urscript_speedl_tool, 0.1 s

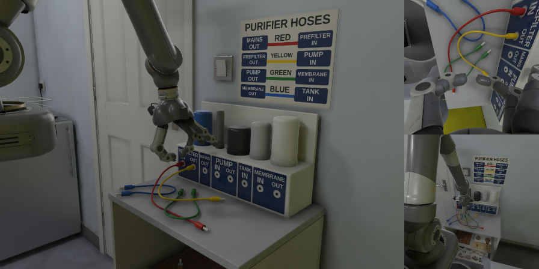R -68 257 883, 13 99 5, 73 -13 68, 18, tips 0 -22 158, 30 125 157, 0 19 160, -30 125 157. Camera 394, 0 21 98, 100 0 0

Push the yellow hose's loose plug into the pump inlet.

speedl(in_tool([-0.046, 0.024, 0.030, 0.04, 0.21, 1.29]), a=5)
rq_move(225)
set_thumb([0.000, 0.000, 0.000])
set_index([0.000, 0.000, 0.000])
set_middle([0.000, 0.000, 0.000])
set_ring([0.000, 0.000, 0.000])
